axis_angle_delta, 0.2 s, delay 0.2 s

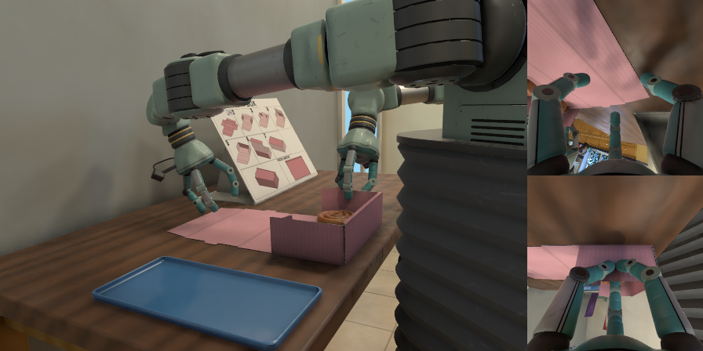R 419 73 855, -35 41 -84, -93 -23 27, 7, tips 0 -9 148, 10 5 147, -12 7 148. L 587 327 836, -20 -38 -91, 75 54 -39, 81, tips 0 49 146, 42 -24 146, -42 -24 146. Base. Camera -323 556 1067, 92 -35 -18, -36 -93 -4

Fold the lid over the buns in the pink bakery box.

right position: -0.4 0.4 1.9; rotation: -0.77 -0.64 0.00 4.8; gripper: 0.0; thumb: 0.0 1.3 -0.7; index: -1.6 -0.8 -1.0; middle: 1.7 -1.0 -1.0
left position: 0.0 0.0 0.0; gripper: 8.2; thumb: 0.0 0.0 0.0; index: 0.0 0.0 0.0; middle: 0.0 0.0 0.0
base: 0.0 0.0 0.0
